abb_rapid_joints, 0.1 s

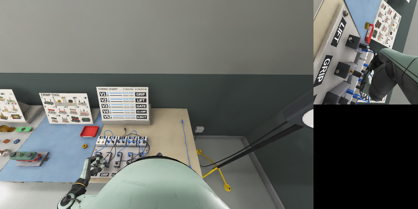R joints -89 6 85 -71 -95 16, 315 360 93, 63 -66 -41, 72 70 0, 0, tips 23 46 130, 25 61 131, 8 55 75, -13 52 67. Torso joints 705. Base. Head 0 49. Camera 108 0 903, 66 0 -75, 0 -100 0
MoveAbsJ [-89.0,5.8,84.9,-70.7,-95.4,16.1], vmax, fine, tool0;
g_MoveTo 0.0;
Set_thumb [22.7,45.6,129.9];
Set_index [25.2,61.3,131.3];
Set_middle [8.4,54.6,74.8];
Set_ring [-13.5,52.4,67.1];
Set_torso [705.1];
Set_base [0.0,0.0,0.0];
Set_head [0.1,48.8];

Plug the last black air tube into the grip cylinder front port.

MoveAbsJ [-89.4,5.9,84.4,-70.5,-95.6,16.5], vmax, fine, tool0;
Set_thumb [23.7,59.6,122.0];
Set_index [28.2,48.3,122.3];
Set_middle [8.4,54.6,74.7];
Set_ring [-13.5,52.4,67.2];
Set_base [0.1,0.0,0.0];
